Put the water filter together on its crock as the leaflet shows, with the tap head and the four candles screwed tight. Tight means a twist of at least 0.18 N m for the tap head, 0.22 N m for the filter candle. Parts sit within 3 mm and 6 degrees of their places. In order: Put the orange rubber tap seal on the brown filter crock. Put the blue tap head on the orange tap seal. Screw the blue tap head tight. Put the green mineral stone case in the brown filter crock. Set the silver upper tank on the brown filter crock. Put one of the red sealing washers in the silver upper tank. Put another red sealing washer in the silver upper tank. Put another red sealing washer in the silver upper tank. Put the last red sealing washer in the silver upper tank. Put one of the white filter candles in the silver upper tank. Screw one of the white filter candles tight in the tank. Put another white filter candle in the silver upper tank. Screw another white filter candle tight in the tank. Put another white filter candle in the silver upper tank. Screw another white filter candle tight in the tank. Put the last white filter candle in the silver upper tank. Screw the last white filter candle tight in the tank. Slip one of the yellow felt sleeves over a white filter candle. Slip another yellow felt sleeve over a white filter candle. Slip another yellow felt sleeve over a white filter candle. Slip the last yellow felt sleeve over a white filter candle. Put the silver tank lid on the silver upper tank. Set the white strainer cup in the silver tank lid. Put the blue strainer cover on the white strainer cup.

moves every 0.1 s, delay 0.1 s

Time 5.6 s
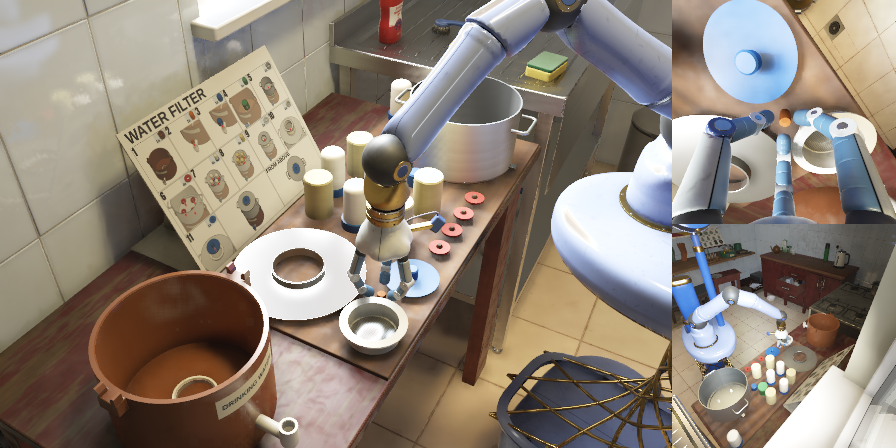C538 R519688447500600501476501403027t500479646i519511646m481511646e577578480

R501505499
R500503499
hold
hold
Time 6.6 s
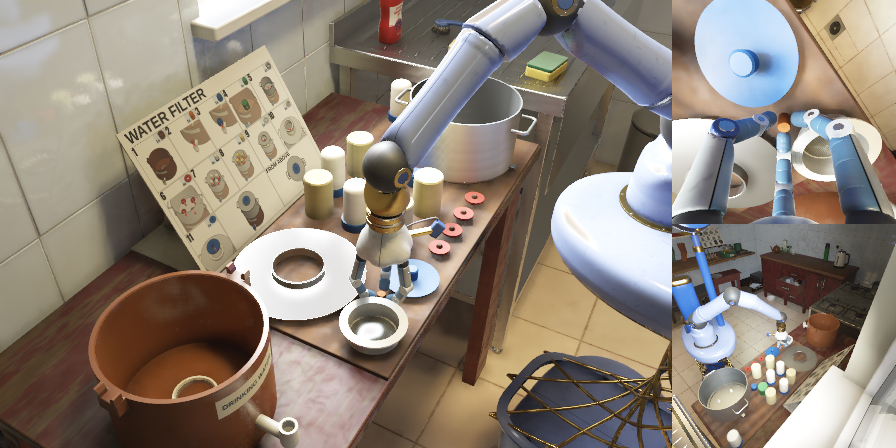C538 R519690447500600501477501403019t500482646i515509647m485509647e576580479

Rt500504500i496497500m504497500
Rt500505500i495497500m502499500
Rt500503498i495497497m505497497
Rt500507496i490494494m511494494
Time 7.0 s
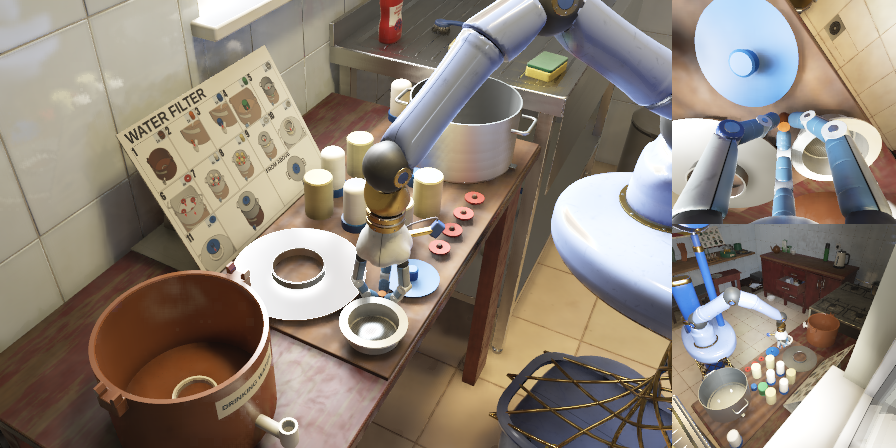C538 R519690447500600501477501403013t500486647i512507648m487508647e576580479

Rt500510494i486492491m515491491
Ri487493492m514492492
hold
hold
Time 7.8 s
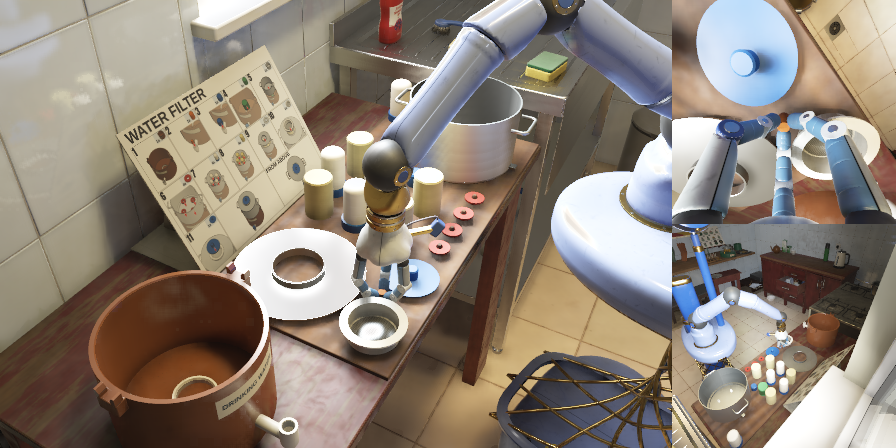C538 R519688447500600501477501403011t500487646i511507646m488507647e576578480

R500473500e502476501
R501476500e502477501
R500479500e501479500
R500480500e500480500
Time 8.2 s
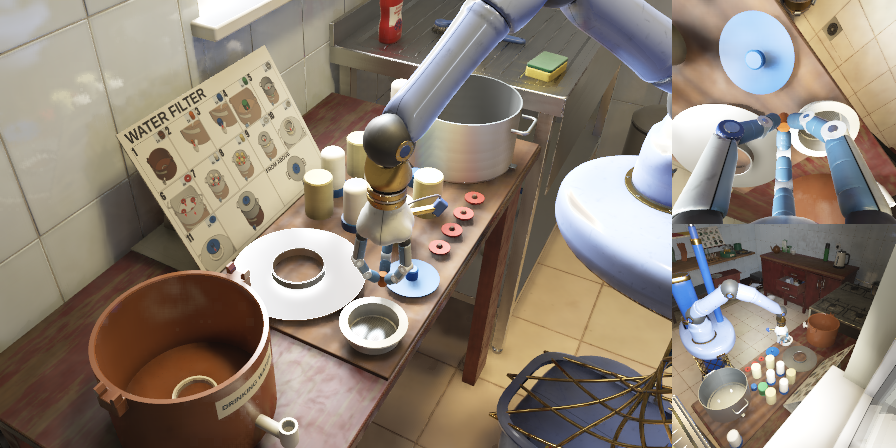C538 R519678447500600501477501403011t500487646i511507646m488507647e576568480

R500482500e499481500
R500486501e498483500
hold
hold
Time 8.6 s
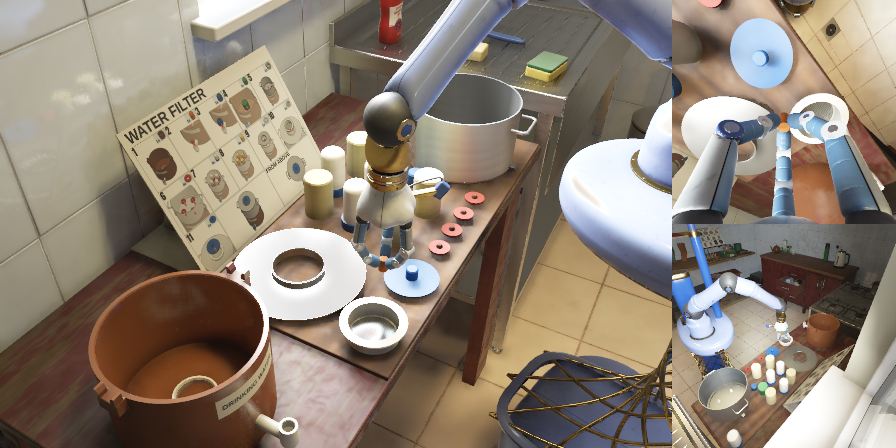C538 R519670447500600501477501403011t500487646i511507646m488507647e576560480

hold
hold
hold
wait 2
R501500501 B500501500
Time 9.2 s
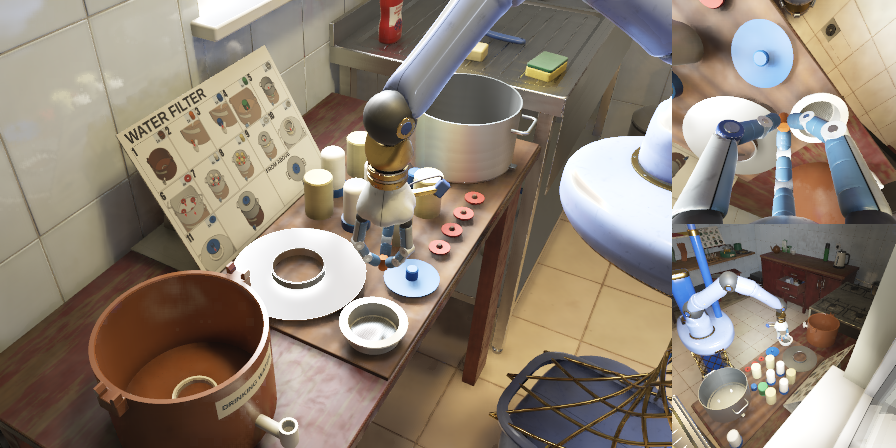C538 R519670447500600501477501403011t500487646i511507646m488507647e576560480

R502500501 B500502500
R502499502 B500503500
R502499502 B500503500
R503500503 B500503500
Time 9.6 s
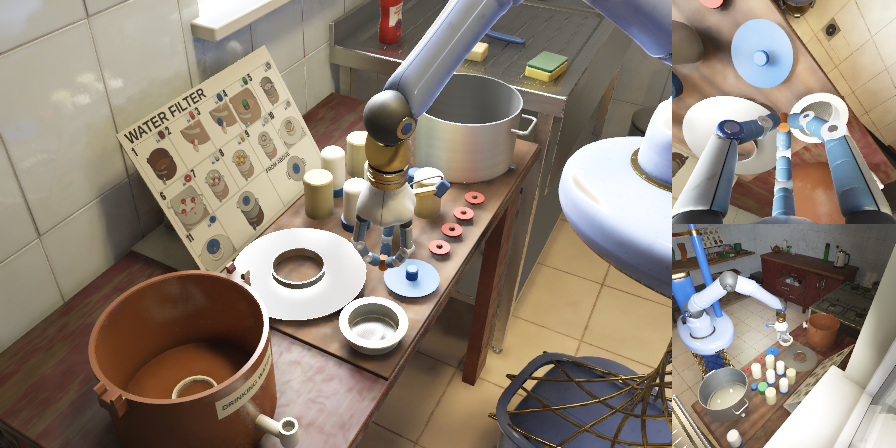C538 R519670447500600501477501403011t500487646i511507646m488507647e576559480

R504500503 B500504500
R504499504 B500505500
R503499504 B500506500
R504500505 B500507500
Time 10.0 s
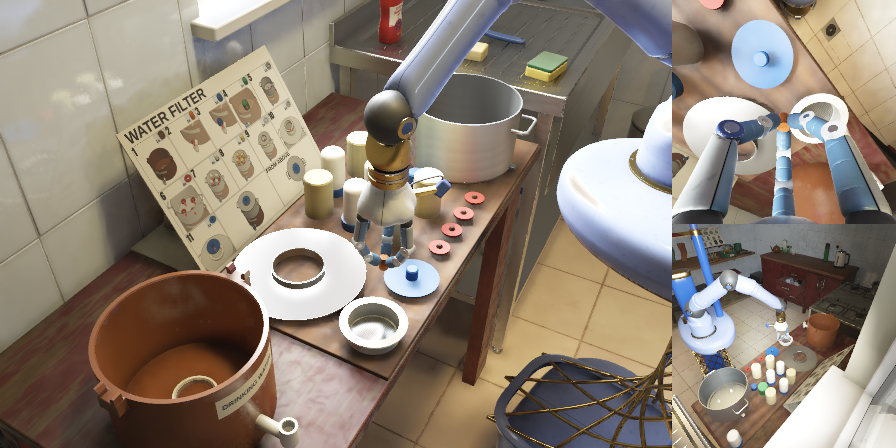C538 R519670447500600501477501403011t500487646i511507646m488507647e575558479

R505500505 B500507500
R506500506 B500508500
R506499506 B500508500
R506499506 B500509500
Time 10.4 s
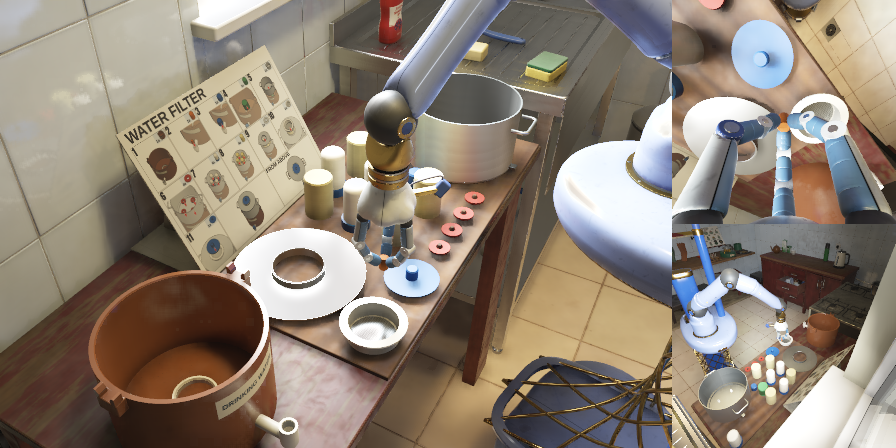C538 R520670447500600501477501403011t500487646i511506646m488507647e574557478

R507499507 B500510500
R507500507 B500510500
R507500508 B500510500
R508500508 B500511500
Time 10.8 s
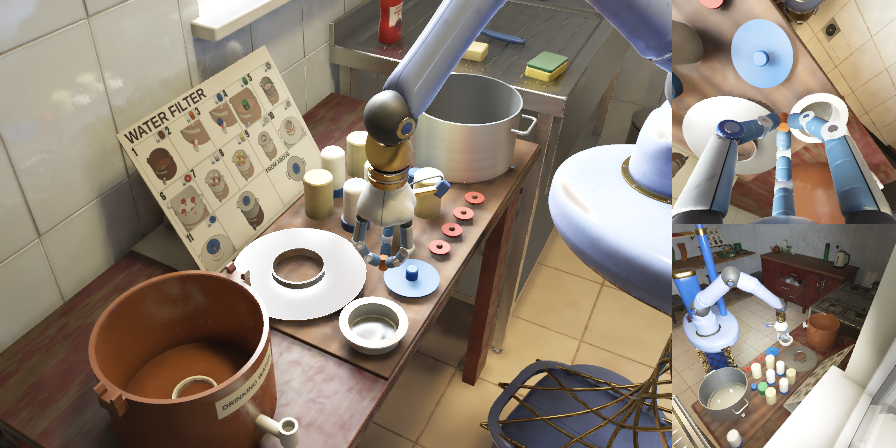C538 R519670447500600501477501403011t500487646i511506646m488507647e573555477

R508500508 B500512500
R509500509 B500512500
R509499509 B500512500
R509499510 B500513500
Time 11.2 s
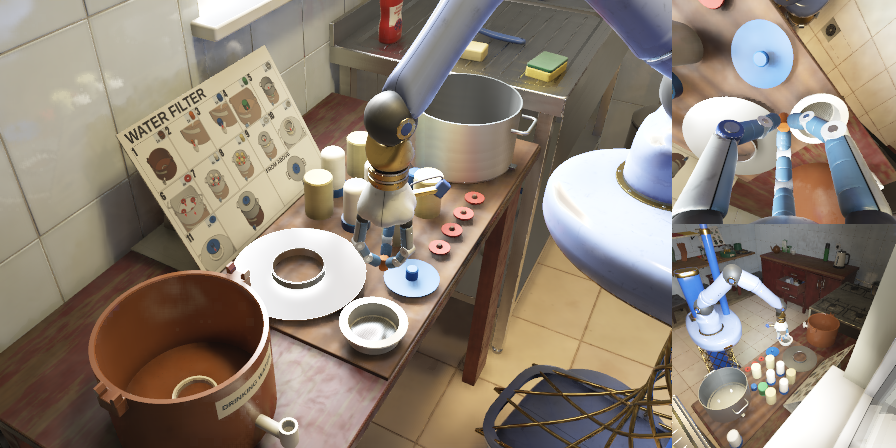C538 R520670447500600500477500403011t500487646i511506646m488507647e572553475

R509500509 B500514500
R510500510 B500515500
R510499511 B500515500
R510500511 B500514500
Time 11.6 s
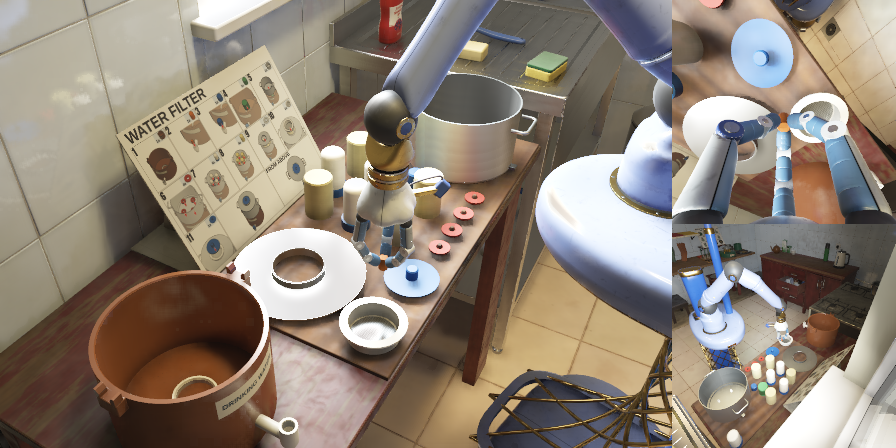C538 R519670447500600500477500403011t500487646i511506646m488507647e570550473

R511500511 B500515500
R511500511 B500515500
R511499511 B500516500
R511499512 B500516501
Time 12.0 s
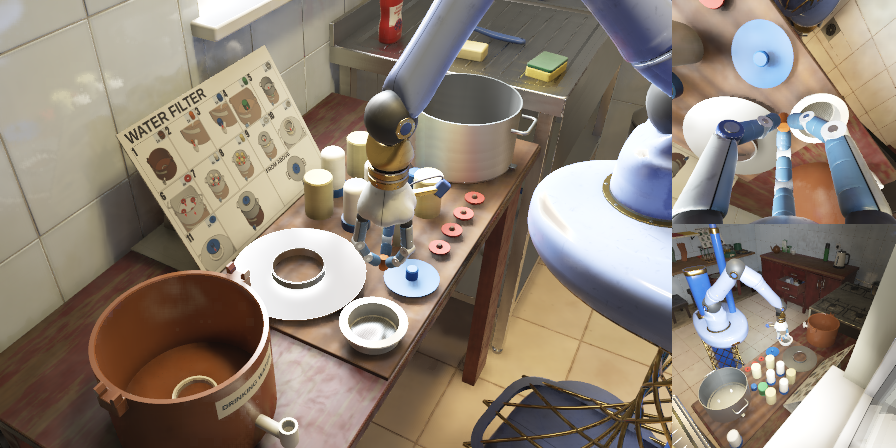C538 R519670447500600501477500403011t500487646i511506646m488507647e569548471

R511500511 B500516500
R512500512 B500516500
R512500512 B500517500
R512500512i488494493m514491491 B500517500
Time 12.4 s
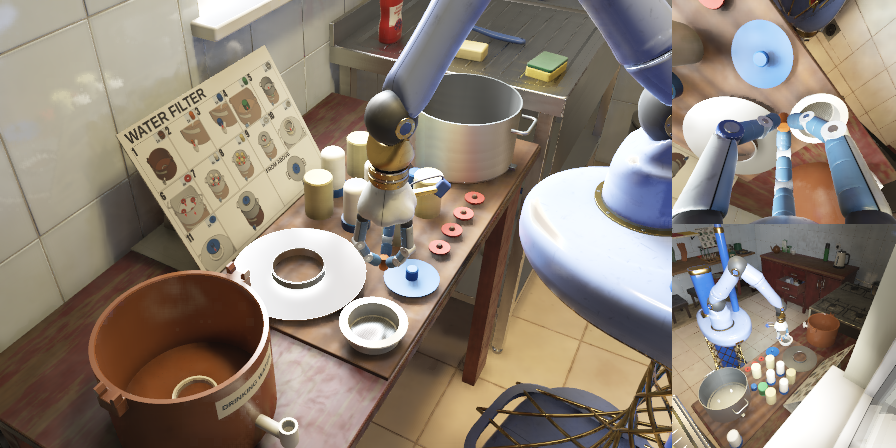C538 R520670447500600500477500403011t500487646i511506646m488507647e567545468

R512500512 B500517500
R512499513 B500518500
R511499512 B500517500
R512500513 B500517500
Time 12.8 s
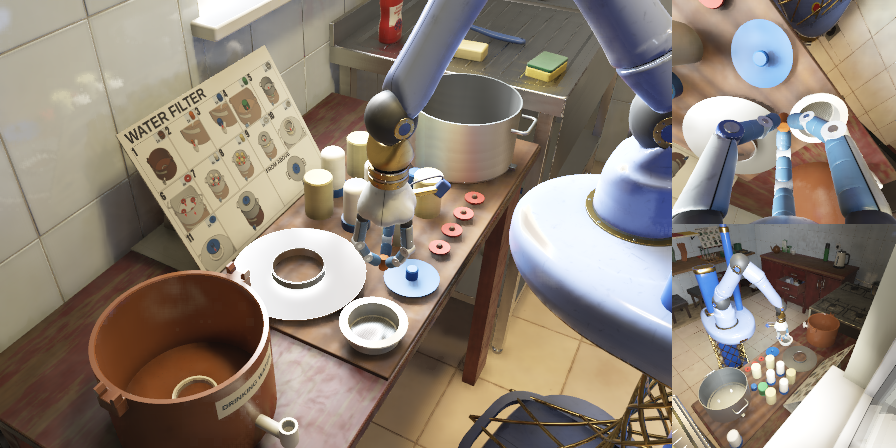C538 R519670447500600500477500403011t500487646i511507646m488507646e565543465

R513500513 B500518500
R512500513 B500518500
R512500512 B500517500
R513499513 B500517500
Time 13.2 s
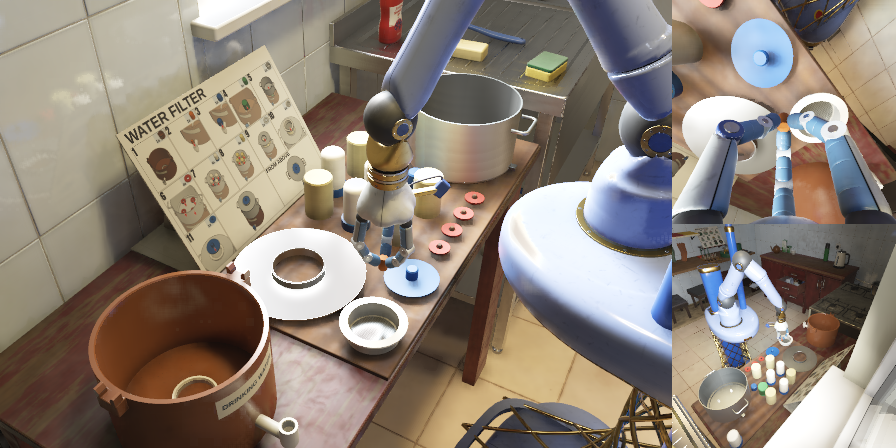C538 R519670447500600501477500403011t500487646i511507646m488507646e564541461

R512499512 B500517500
R511500512 B500518500
R512500512 B500517500
R512500513 B500517500
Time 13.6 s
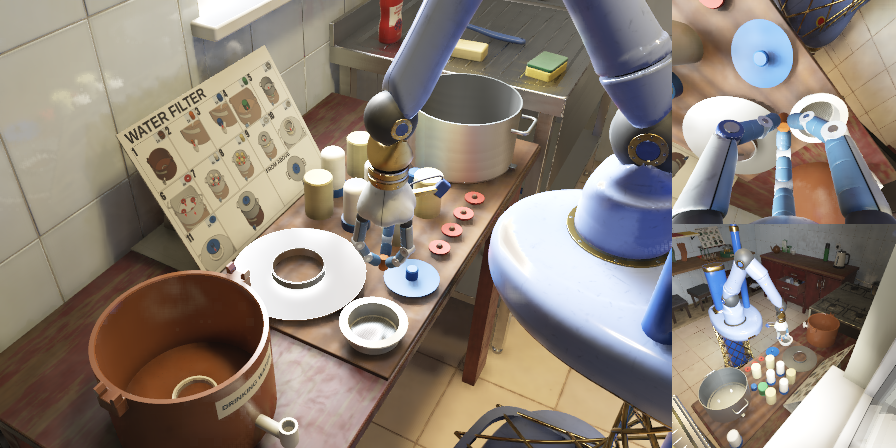C538 R519670447500600500477500403011t500487646i511507646m488507646e562539458

R512500512 B500517501
R511500512 B500517501
R511500511 B500516500
R511499512 B500516500
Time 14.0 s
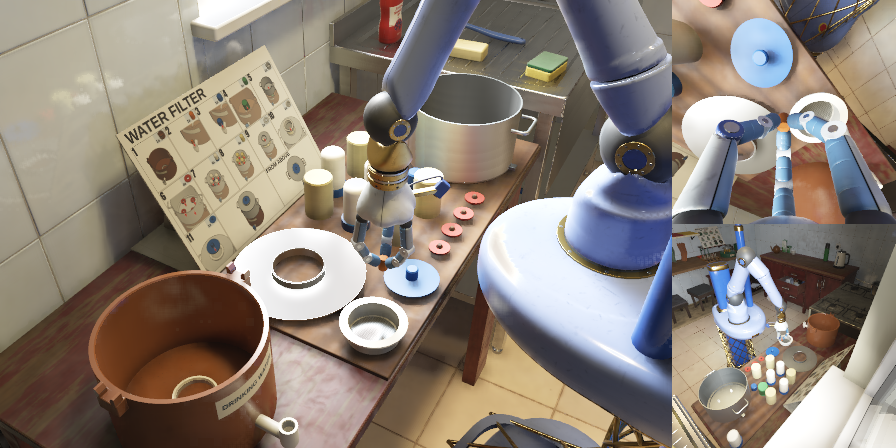C538 R519670447500600500477500403010t500487646i511507646m488507646e560538455

R512499512 B500516500
R511500511 B500515500
R510500511 B500515500
R511500511 B500515500
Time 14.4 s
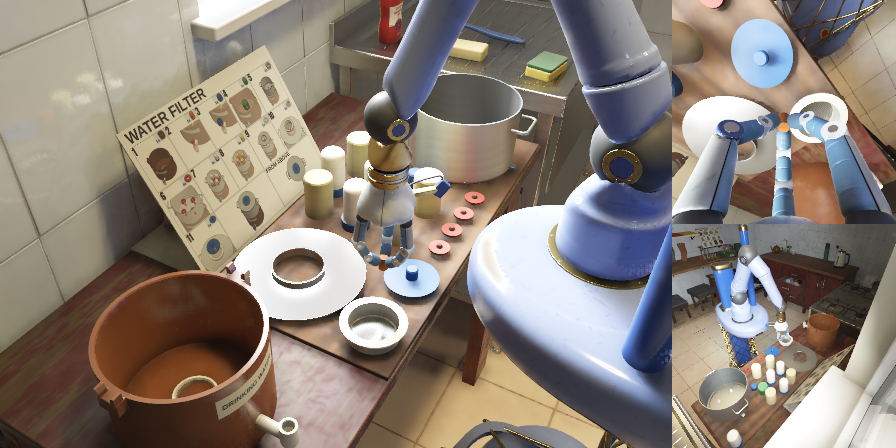C538 R519670447500600500477500403010t500487646i511507646m488507646e559537452

R510500510 B500515500
R510500510 B500514500
R509500510 B500514500
R509499510 B500514500
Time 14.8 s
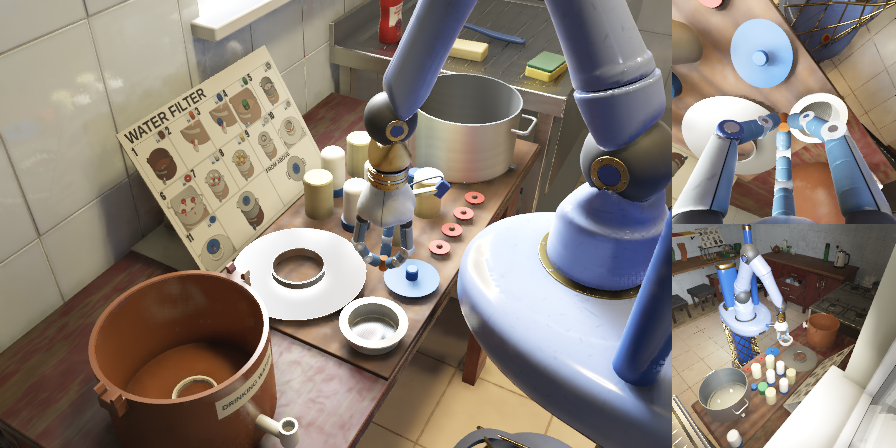C538 R519670447500600500477500403010t500487646i511507646m488507646e557536449

R509499509 B500513500
R509500509 B500512500
R508500509 B500512500
R508500508 B500511500
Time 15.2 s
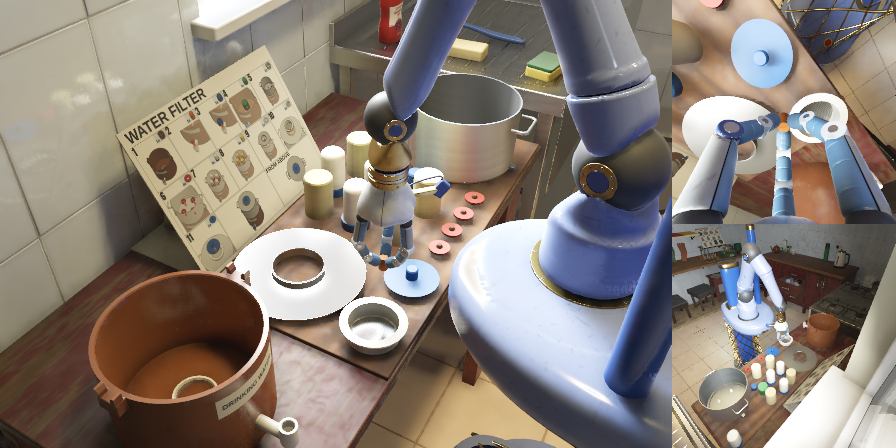C538 R519670447500600500477500403010t500487646i511507646m488507646e556535446

R508500507 B500511500
R507499507 B500510500
R506499507 B500510500
R507500507 B500509500
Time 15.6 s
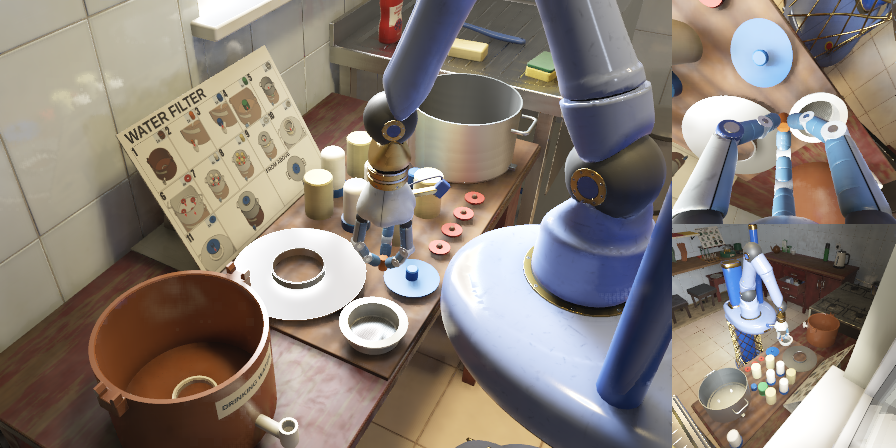C538 R519670447500600500477500403010t500487646i511507646m488507646e555535444

R506500506 B500509500
R506500506 B500508500
R505500505 B500507500
R505499505 B500507500
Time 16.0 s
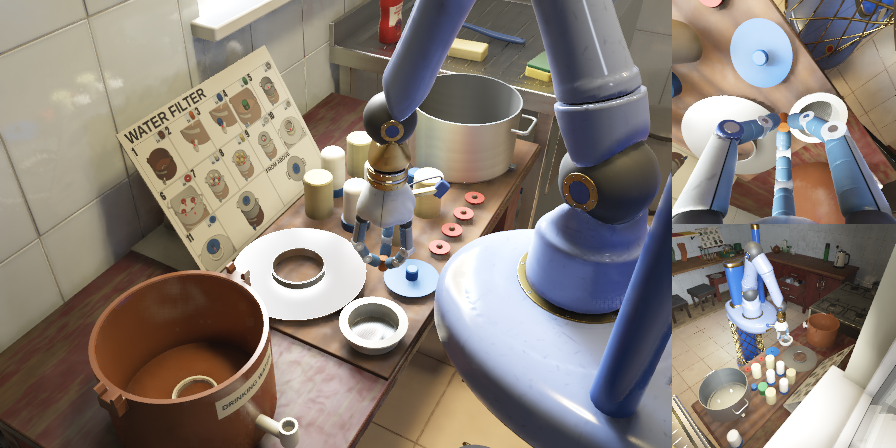C538 R519670447500600500477500403010t500487646i511507646m488507646e555535442

R504499505 B500506500
R503500504 B500505500
R504500504 B500505500
R503500503 B500505500
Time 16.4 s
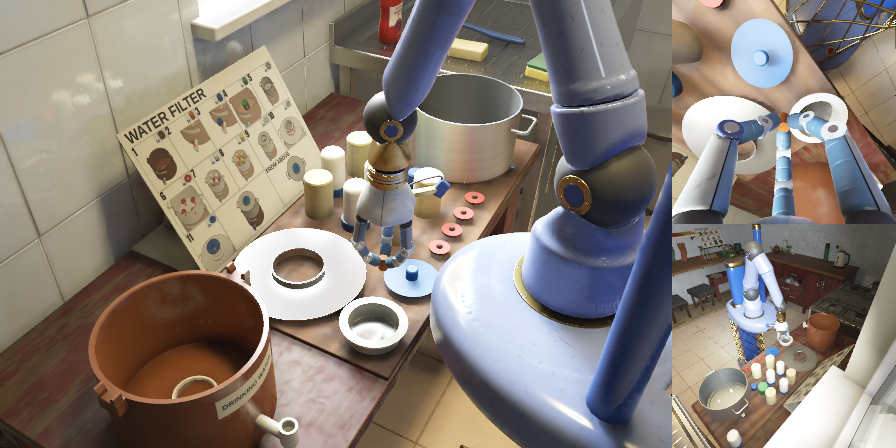C538 R519670447500600500477500403010t500487646i511507646m488507646e554534441

R502500502 B500504500
R502500502
Rt499509495i489493493 B500502500
R501499501
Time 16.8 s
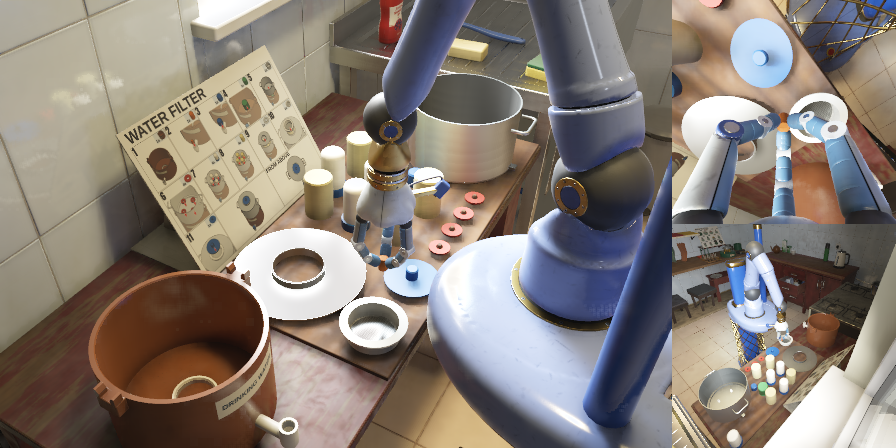C538 R519670447500600501477501403010t500487646i511506646m488507646e554534440

hold
hold
hold
R500500500
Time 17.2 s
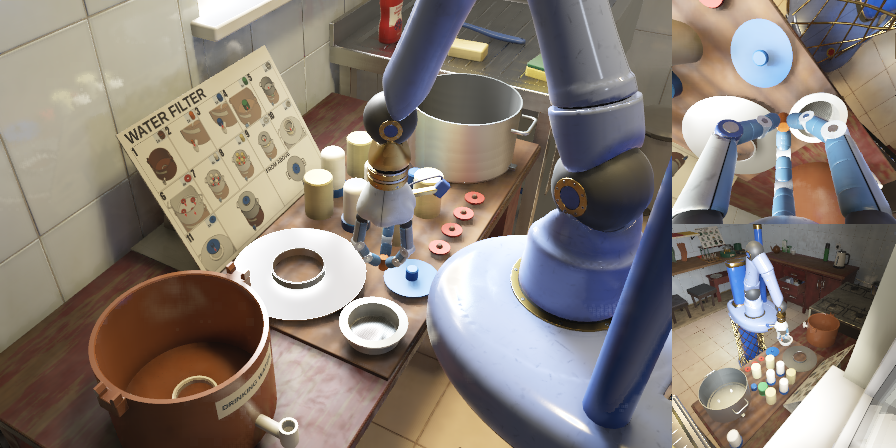C538 R519670447500600501477501403011t500486646i511506646m488506646e554534440

hold
hold
R498499496
R495498490500499500500
R490498481500498500500
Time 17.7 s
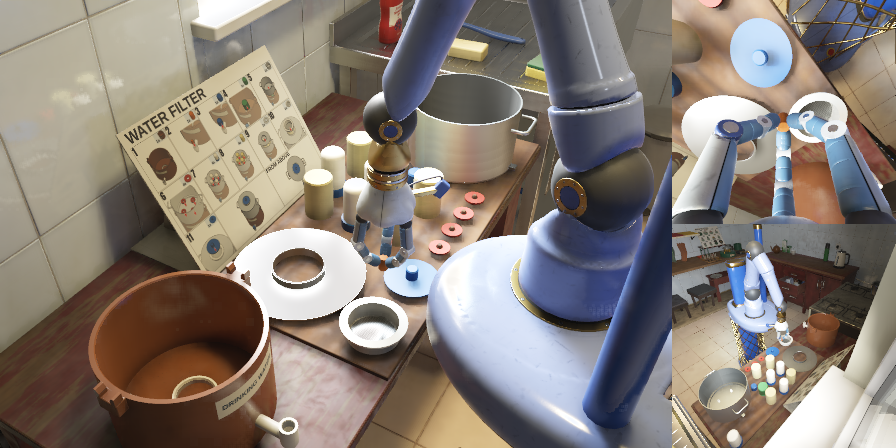C538 R519670446500600501477501403011t500486646i511506646m488506646e554534439

R486497472500498500500
R484497465500497500500
R483497462499496500500
R481497462499496500500t499510495i489495494
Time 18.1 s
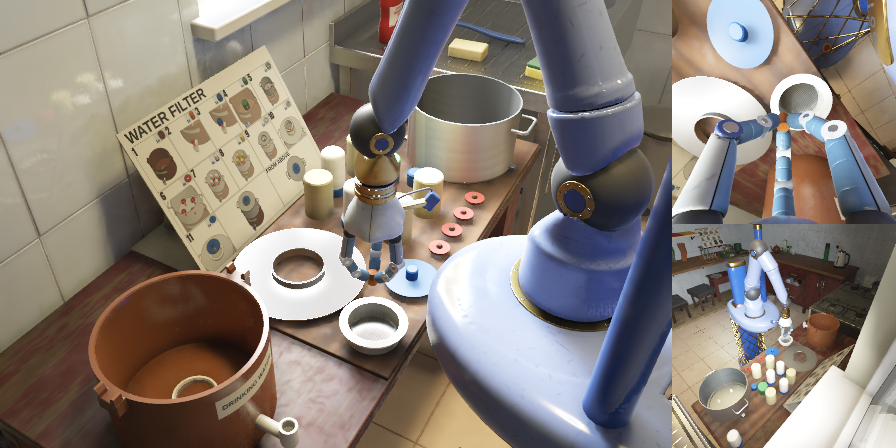C538 R513669435500600501480501402011t500486646i511506646m488506646e549533434

R479496463499497500500
R478496462500497500500
R480496462500496500500
R481496461499496501500
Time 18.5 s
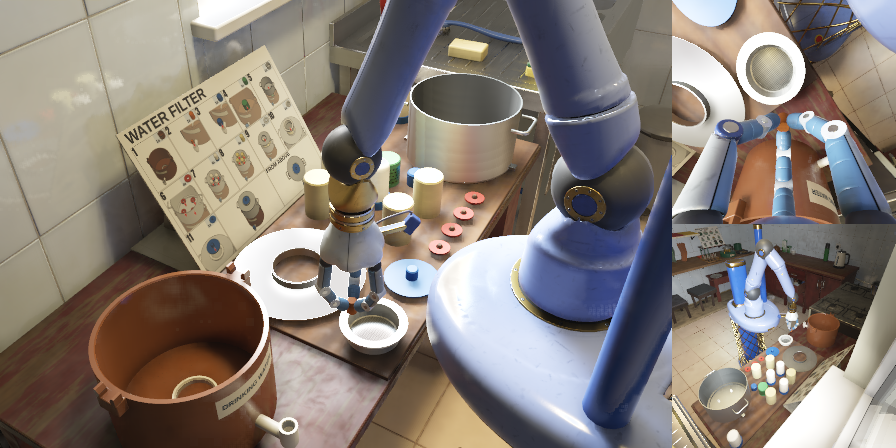C538 R505667418500600501485501401011t500486646i511506646m488506646e543534427

R481496460499497501500
R481497459499497500500
R480498458499496500500
R479498459500496500500
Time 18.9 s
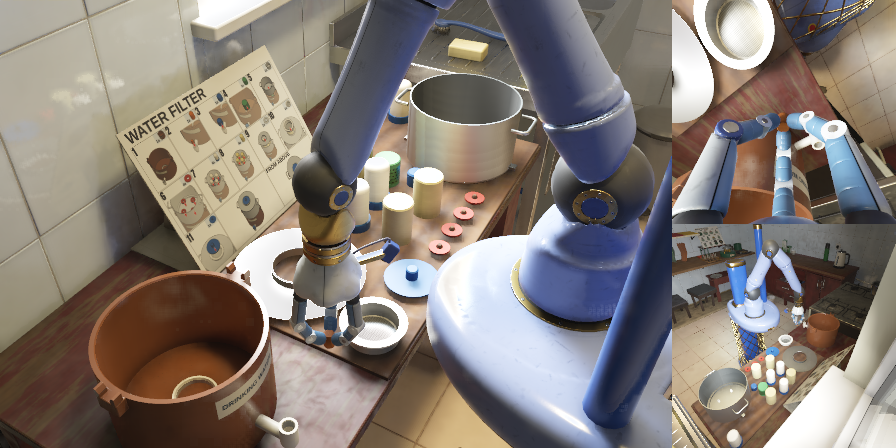C538 R496665400500600501491501400010t500486646i511506646m488506646e537536420

R478498461500496501500
R481498466499497501500
R485498472499497500500
R490499481
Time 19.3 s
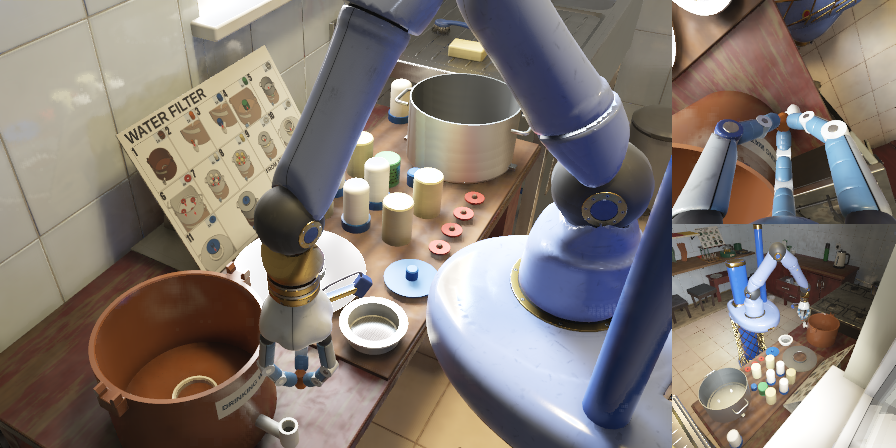C538 R488665383500600501496501400010t500486646i511506646m488506646e529540414

R495500488
R498500494
hold
hold
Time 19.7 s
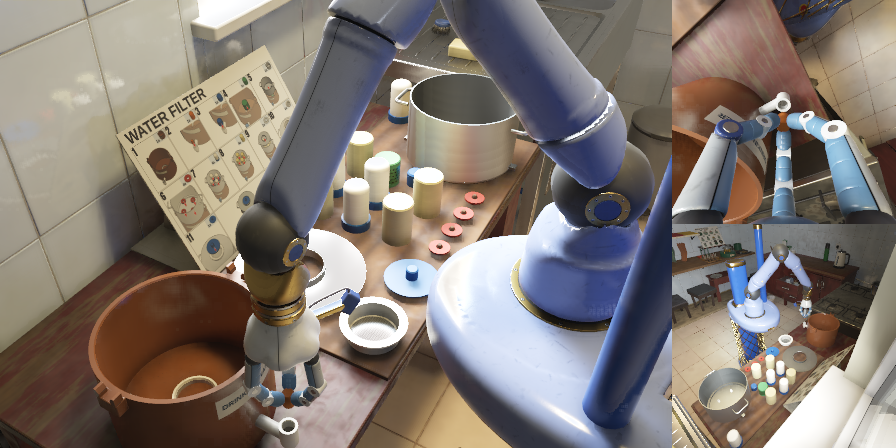C538 R485664377500600501498501400010t500486646i511506646m488506646e526542412

Rt499510495i490494494m513490491
hold
R500502501500499501500
R499504501
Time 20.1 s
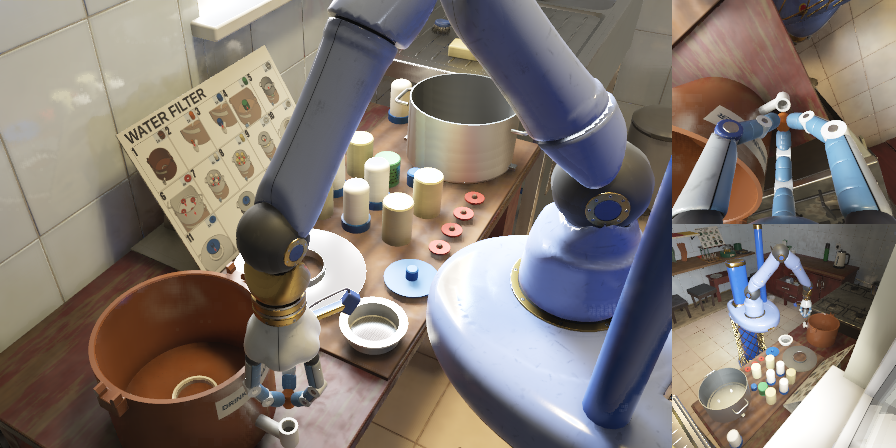C538 R485665377500600500498500400010t500486646i511506646m489506646e526542412

R498508500
R497513500
R498515501
R499514501
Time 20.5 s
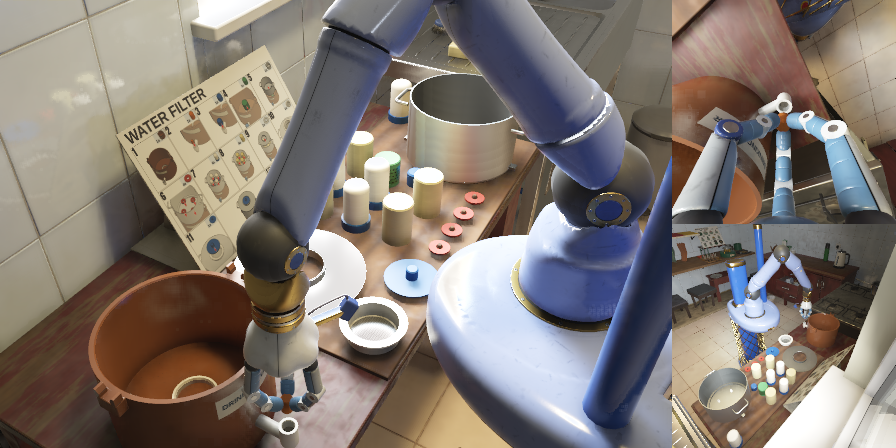C538 R484668377500600500499500400010t500486646i511506646m489506646e524544411

R499511501
R499507500
R500503500
hold
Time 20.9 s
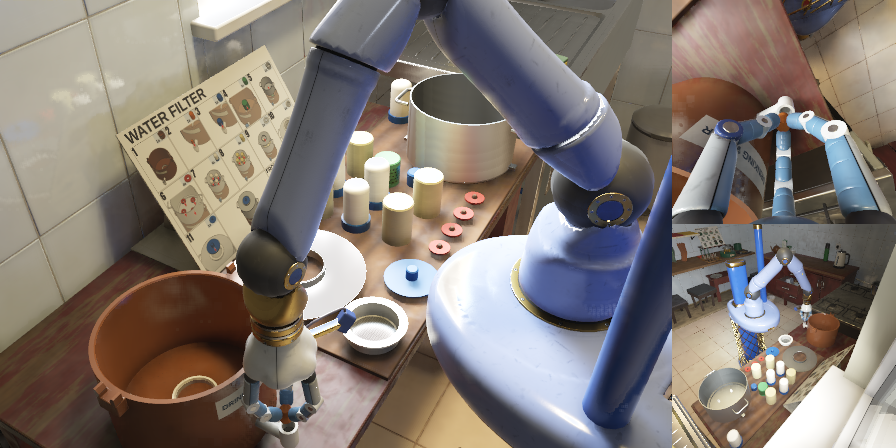C538 R483673377500600500499500400010t500486646i511506646m489506646e521547410

hold
R501501500
R501502499
R501503499
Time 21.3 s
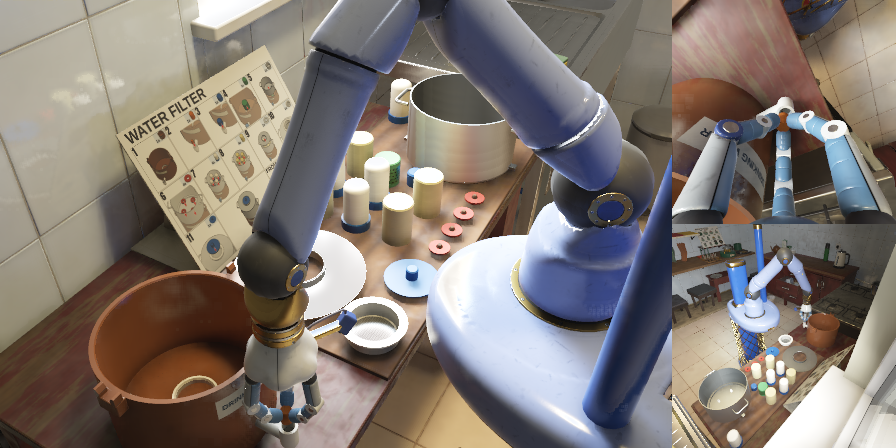C538 R484674377499600500499500400010t500486646i511506646m489506646e520547410

R501504499
R501503499
hold
hold
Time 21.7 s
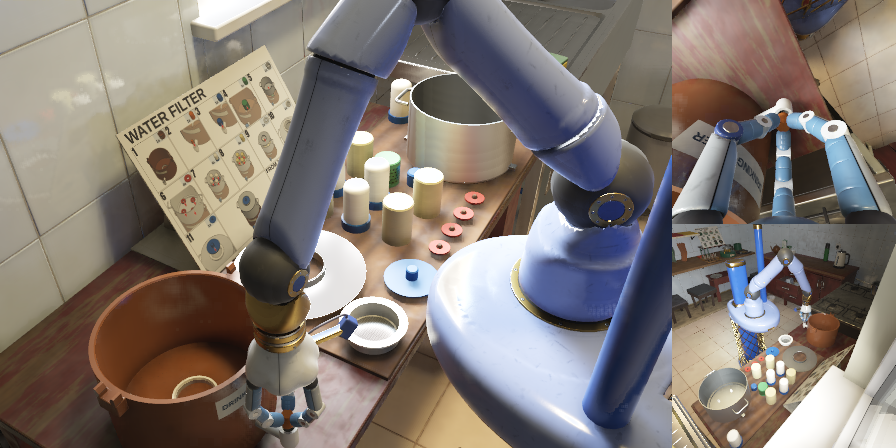C538 R484675377499600500499500400010t500486646i511506646m489506646e520547409

Rt499510495i490495495m512490492
R501501500
R501502500
R500502500
R500503500
